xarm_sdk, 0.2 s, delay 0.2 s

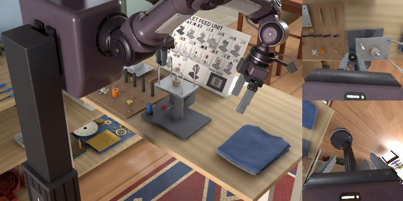R 271 -439 1208, -36 17 -92, -73 -67 16, 110. L 538 135 1009, 0 0 -100, -8 -100 0, 25. Base. Camera -638 -1048 1914, 57 61 -55, 72 -69 -1
right.set_servo_cartesian([271.3, -439.3, 1208.3, 169.9, 21.6, -51.2])
right.set_gripper_position(850)
left.set_servo_cartesian([538.3, 134.6, 1008.5, -179.8, 0.0, -4.4])
left.set_gripper_position(192)
base.move(0.0, 0.0, 0.0)

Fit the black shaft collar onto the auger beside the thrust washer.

right.set_servo_cartesian([271.1, -439.5, 1208.3, 170.0, 21.6, -51.1])
left.set_servo_cartesian([538.0, 64.2, 1016.2, -180.1, 0.1, -13.0])
left.set_gripper_position(93)
base.move(-0.1, 0.0, 0.0)
